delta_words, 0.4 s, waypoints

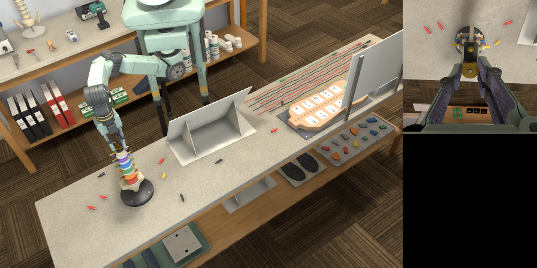R -432 953 917, 0 100 0, 83 0 56, 27. Base. Camera 2039, -8 71 70, 99 11 0

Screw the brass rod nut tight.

R left 1 tipaway 0 open 10 B500501500
